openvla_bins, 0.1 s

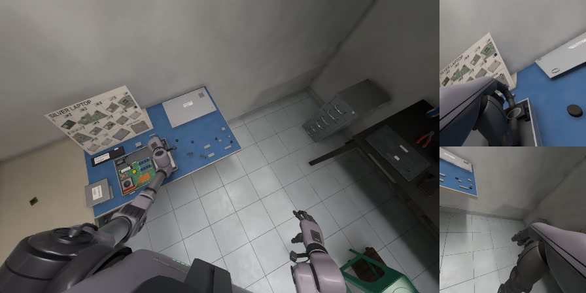R 335 355 648, 0 36 93, 32 -88 34, 96, tips 15 -12 123, 26 105 124, 5 106 125, -16 106 122, -40 102 103. L -384 -20 958, -14 5 99, 61 79 5, 9, tips 14 -29 108, 22 -60 110, 5 -45 63, -12 -43 56, -28 -40 51. Base. Head 19 69. Camera 1709, 0 -36 -93

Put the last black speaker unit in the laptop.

128 128 128 128 128 128 255 128 128 128 128 128 128 128 128 128 128 128 128 128 128 128 128 128 128 128 128 128 0 128 131 129 127 125 130 128 128 128 128 128 128 128 128 128 128 128 128 128 128
